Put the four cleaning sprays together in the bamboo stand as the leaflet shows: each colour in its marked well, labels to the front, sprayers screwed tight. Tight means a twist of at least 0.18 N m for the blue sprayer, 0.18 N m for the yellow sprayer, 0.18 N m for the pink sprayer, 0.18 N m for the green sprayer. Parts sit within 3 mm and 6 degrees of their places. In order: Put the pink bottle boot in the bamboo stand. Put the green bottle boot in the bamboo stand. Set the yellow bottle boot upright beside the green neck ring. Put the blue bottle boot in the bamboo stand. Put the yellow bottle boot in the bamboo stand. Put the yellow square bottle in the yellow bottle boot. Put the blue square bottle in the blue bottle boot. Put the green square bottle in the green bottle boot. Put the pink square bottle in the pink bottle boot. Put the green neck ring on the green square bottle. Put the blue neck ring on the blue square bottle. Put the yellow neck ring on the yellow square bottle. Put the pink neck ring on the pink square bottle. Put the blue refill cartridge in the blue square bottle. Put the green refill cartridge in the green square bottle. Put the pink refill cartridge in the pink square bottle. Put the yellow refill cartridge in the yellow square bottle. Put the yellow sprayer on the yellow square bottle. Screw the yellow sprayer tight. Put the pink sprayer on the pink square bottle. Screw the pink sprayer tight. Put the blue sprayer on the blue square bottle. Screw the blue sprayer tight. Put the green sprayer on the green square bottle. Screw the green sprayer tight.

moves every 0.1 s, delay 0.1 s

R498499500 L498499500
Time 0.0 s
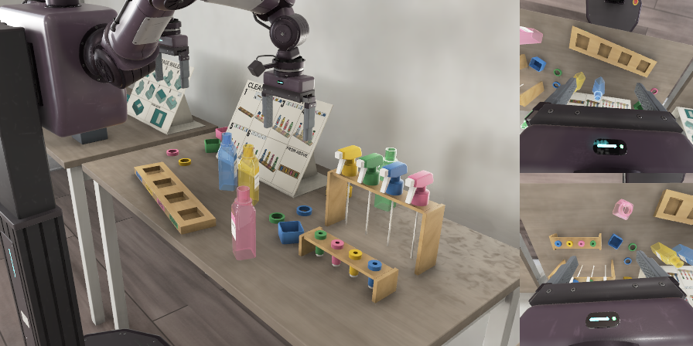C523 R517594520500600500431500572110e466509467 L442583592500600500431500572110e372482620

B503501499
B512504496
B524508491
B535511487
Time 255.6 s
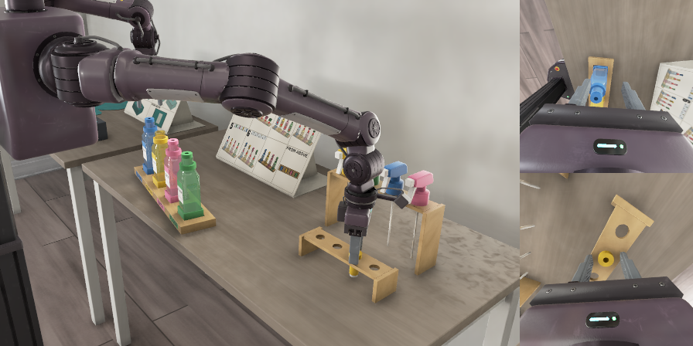C523 R555657495500600500470500404048e497553462 L412616651500600500588501547058e342528634

hold
hold
hold
R499492500
R499480500500500500490
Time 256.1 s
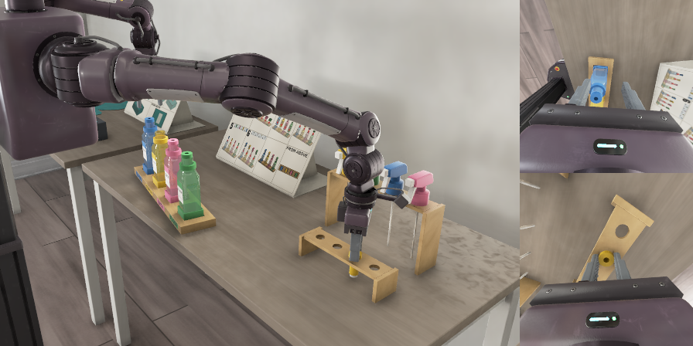C523 R555658495500600500470500404028e497553462 L412616651500600500588501547058e342528634

R498467500
R497458500
R491458503
R479469511500500500500
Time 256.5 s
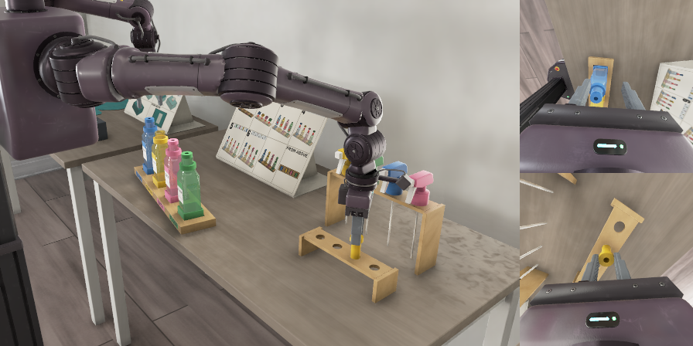C523 R554642495500600500470500404027e495545456 L412616651500600500588501547058e342528634

R468481517
R461490522
R459499523e498497496
R459506524
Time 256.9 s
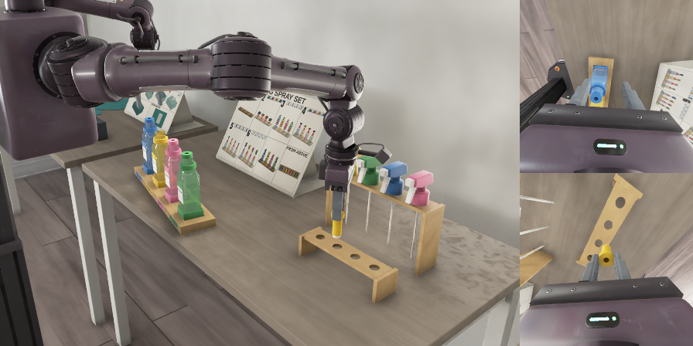C523 R540635503501600500471500404027e493543450 L412616651500600500588501547058e342528634

R461509522
R468509517
R479507511
R490503505
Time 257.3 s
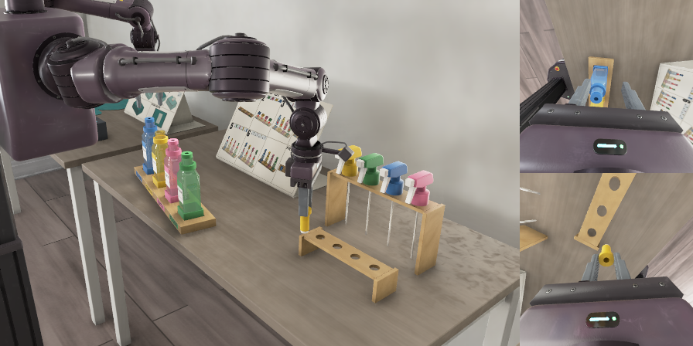C523 R525639512500600500470500404027e493544450 L412616651500600499588501547058e342528634

R497500501
R499499499
hold
hold
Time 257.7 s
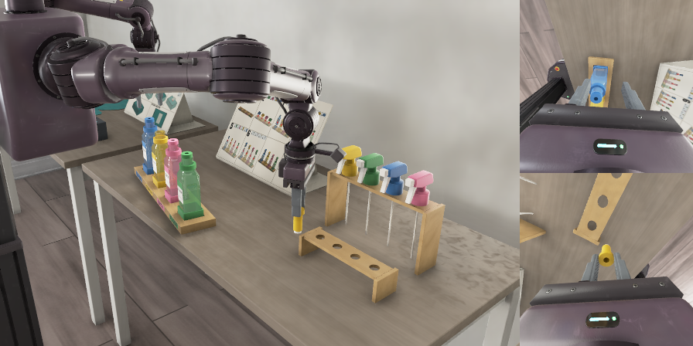C523 R524640513500600500470500404027e493544450 L412616651500600500588501547058e342528634

L499499499
R499496499e501495504 L499496499e504495500
R499489499e501488504 L499489499e504489500
R499481500e501483503 L499481499e503484501
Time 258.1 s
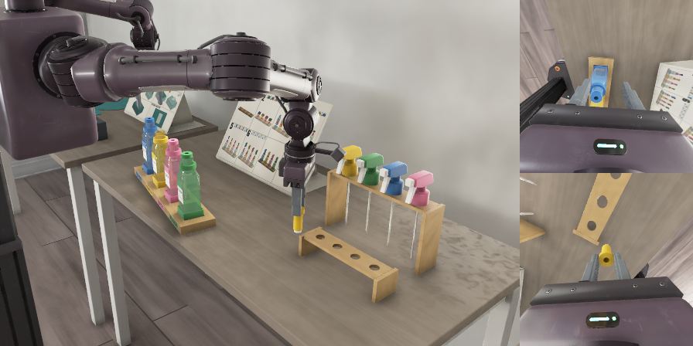C523 R524637513500600500470500404027e493542450 L412614651500600499588501547058e342526634

R499476500e501480503 L499476499e503479500
R499476499e501480503 L499477500e504479500
R498479499e501481503 L499479500e504481500
R499483499e501482503 L499482500e504482501
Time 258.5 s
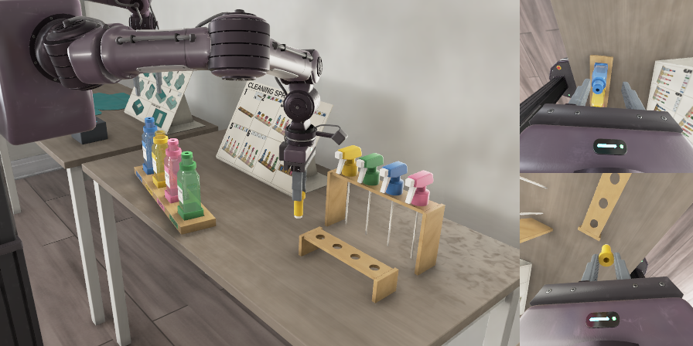C523 R524627513500600500470500404027e493533450 L412603651500600500588500547058e342517634

R499481500e502481504 L499481499e504480501
R499478500e501479503 L499478499e503478500
R499479499e501480503 L498479499e503479500
R499480499e501481503 L498481499e504481501
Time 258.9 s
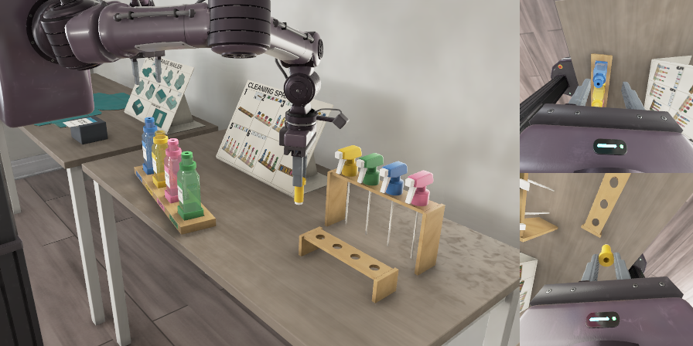C523 R524620513500600500471500404027e493526450 L412596651500600500588500547058e342510634

R499481499e502480504 L499482499e504480501
R499486499e502481505 L499486500e505481501
R499493499 L499493500e504490501
L499498499e504497500
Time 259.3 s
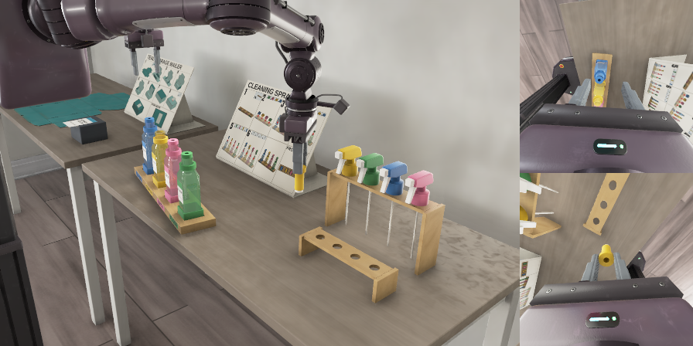C523 R524613513500600500470500404027e493517450 L412589651500600500588500547058e342501634

hold
hold
hold
hold
B503505500
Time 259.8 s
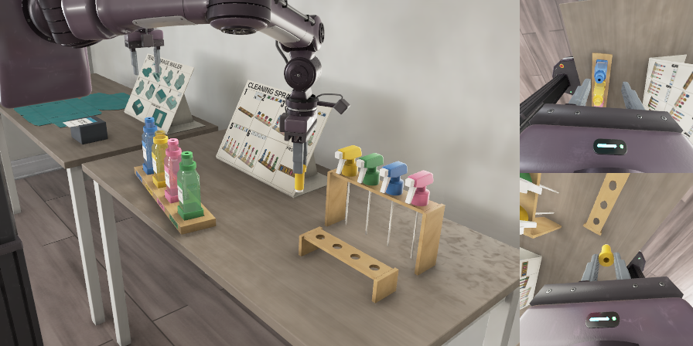C523 R524613513500600500470500404027e493517450 L412589651500600500588501547058e342501634

B510515500
B519526500
B526536500
B531543500
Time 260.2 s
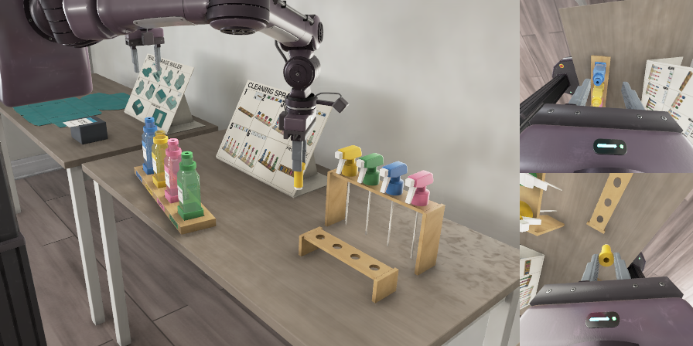C523 R523613518500600501470501405027e493517458 L412588656500600500588500547058e342501642

B533547500
B533546500
B530542500
B526536500
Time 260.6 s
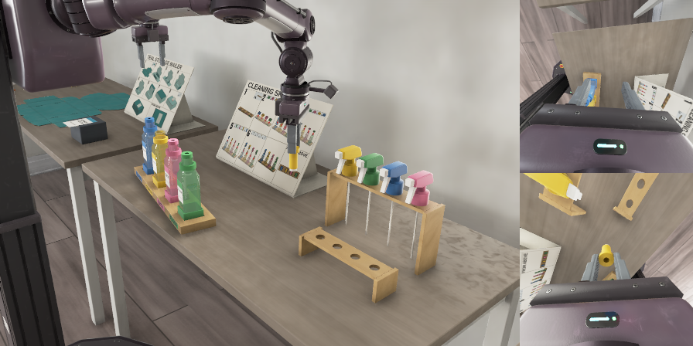C523 R522613546500600499471499404027e491517483 L410590684500600499588501547058e340501666

B519527500
B510515500
hold
hold
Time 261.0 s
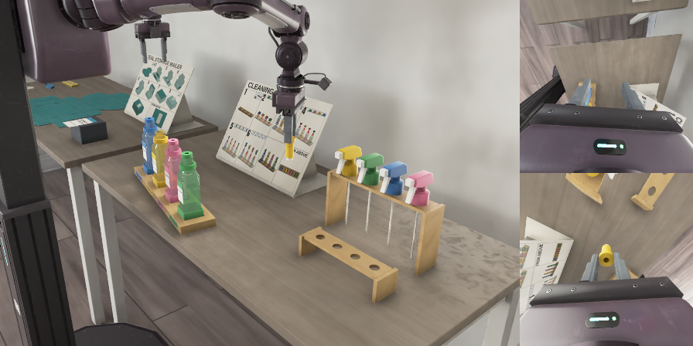C523 R521613561500600499470499404027e490517497 L409590700500600499588501547058e339501681

hold
hold
hold
hold
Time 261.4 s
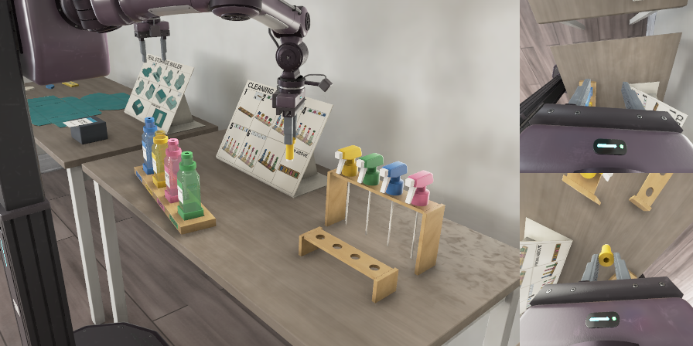C523 R521613558500600500470500404027e490517497 L409588697500600500588500547058e339501681

hold
hold
hold
hold
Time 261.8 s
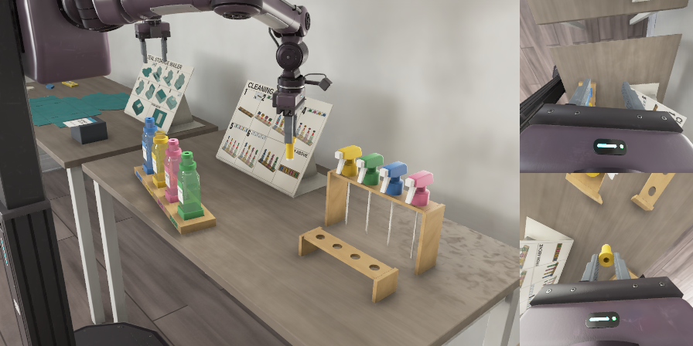C523 R521613560500600500471500404027e490517497 L409589699500600499588501547058e339501681

R487499506
R473498515
R462496521
R456495525
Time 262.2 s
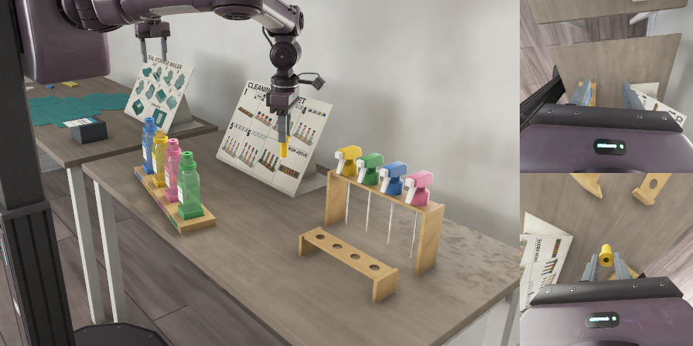C523 R513612564500600500470500405027e491517499 L409589698500600500588501547058e339501681

R454496525
R453496524e506496523
R454496524e506495527
R455496525e506497530
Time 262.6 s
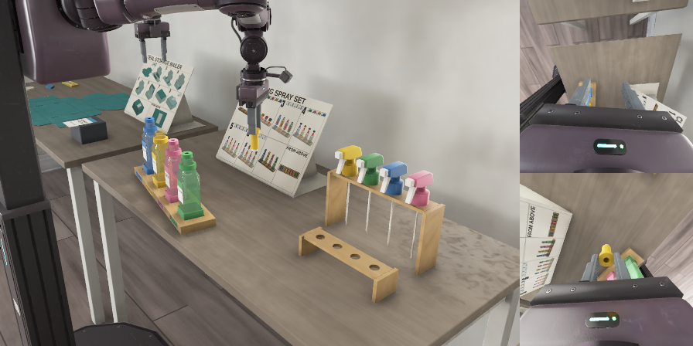C523 R495611574500600500470500404027e492516505 L409589698500600499588501547058e339501681

R454497525e505492534
R454496525e502487541
R455496524
R455496524
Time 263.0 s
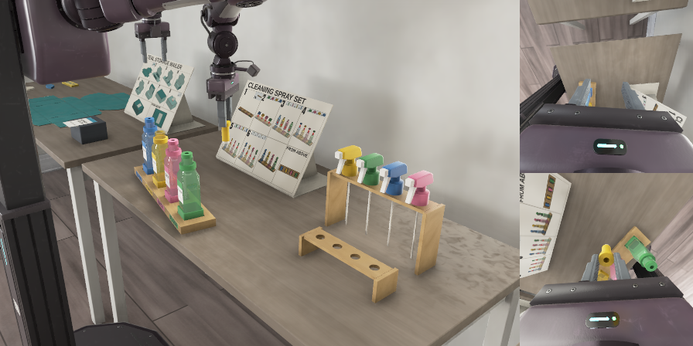C523 R473609587500600500470500404027e494512524 L409589698500600500588501547058e339501681

R454496524e494493547
R454496524e489487550
R455496524e488493546
R455496525501501501500e485500545
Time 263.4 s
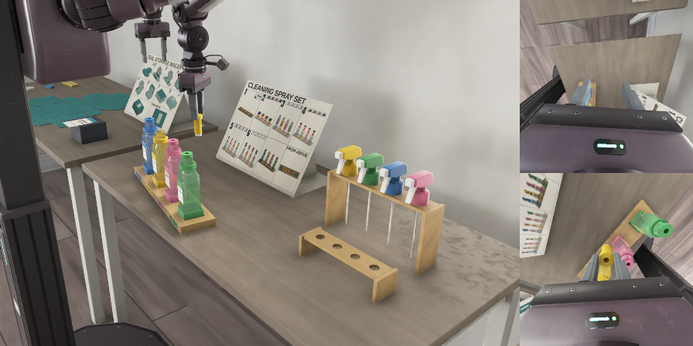C523 R452608598500600500470500404027e490509546 L409589698500600500588501547058e339501681

R455498524
R456500523
R463503518500500500500e477497538
R474504513e479491528
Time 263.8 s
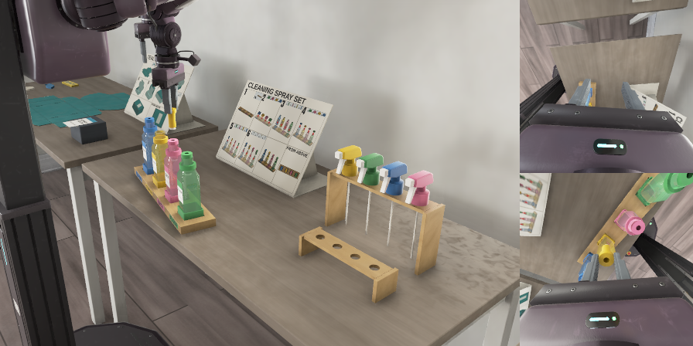C523 R435607608500600500470500405027e484510560 L409589698500600499588501547058e339501681

R485503508e487496516
R492501503
hold
hold
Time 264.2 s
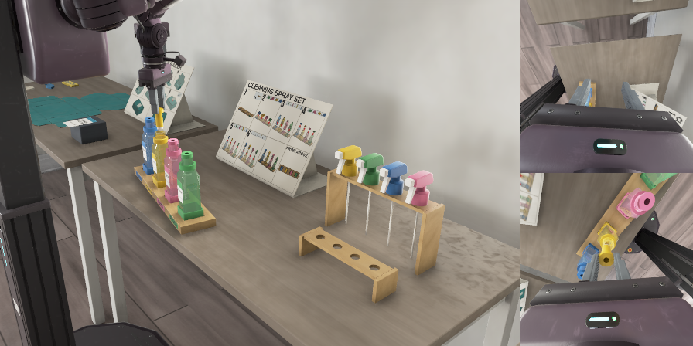C523 R426609613500600500469500405027e477508569 L409589698500600499588500547058e339501681

hold
hold
hold
hold
